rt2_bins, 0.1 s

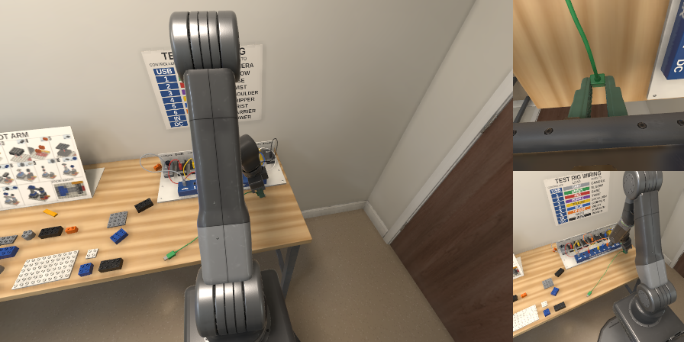R 455 -149 101, 0 -25 -97, 100 -2 1, 16. Base. Head -12 44. Camera -88 -17 755, 70 -15 -70, -21 -98 0

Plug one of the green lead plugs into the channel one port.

0 141 138 132 148 127 128 255 128 128 128 128 128
